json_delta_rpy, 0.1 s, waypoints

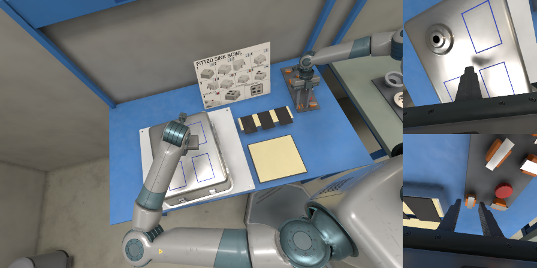R 503 -316 18, -47 19 -86, -37 -93 0, 44. L 533 379 243, 17 5 -98, -46 -88 -12, 0. Base. Camera 221 351 1018, 40 -9 -91, -49 -86 -13

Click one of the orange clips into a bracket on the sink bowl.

{"right": {"position": {"x": -1.4, "y": 0.6, "z": -3.5}, "rotation": {"roll": -0.2, "pitch": -0.1, "yaw": 0.1}}, "left": {"position": {"x": -0.4, "y": 0.0, "z": 0.3}}, "base": {"forward": 0.0, "left": 0.2, "turn_left": 0.0}}
